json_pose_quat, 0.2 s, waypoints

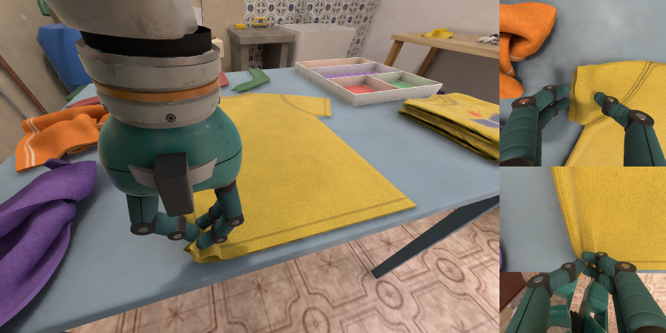R 267 103 37, -4 8 -100, 50 -86 -9, 0, tips 0 -5 141, 12 6 144, -12 6 144. L 506 347 36, 1 -1 -100, 84 -54 1, 34, tips 0 25 145, 12 -26 146, -12 -26 146. Base. Head 14 43. Camera 188 21 227, 71 18 -68, 25 -97 0
{"right": {"position": [0.267, 0.103, 0.037], "rotation": [0.045, -0.965, -0.257, 0.010], "gripper": 0.000, "thumb": [0.000, -0.005, 0.141], "index": [0.012, 0.006, 0.144], "middle": [-0.012, 0.006, 0.144]}, "left": {"position": [0.506, 0.347, 0.036], "rotation": [0.005, 0.878, 0.478, 0.003], "gripper": 0.034, "thumb": [0.000, 0.025, 0.145], "index": [0.012, -0.026, 0.146], "middle": [-0.012, -0.026, 0.146]}, "base": [0.000, 0.000, 0.000], "head": [0.250, 0.751]}

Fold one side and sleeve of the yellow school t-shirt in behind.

{"right": {"thumb": [0.000, 0.016, 0.129], "index": [0.012, -0.012, 0.135], "middle": [-0.012, -0.013, 0.134]}, "left": {"position": [0.505, 0.347, 0.029], "rotation": [0.007, 0.880, 0.474, 0.002], "gripper": 0.030, "thumb": [0.000, 0.026, 0.145], "index": [0.012, -0.025, 0.146], "middle": [-0.012, -0.025, 0.146]}, "head": [0.252, 0.750]}
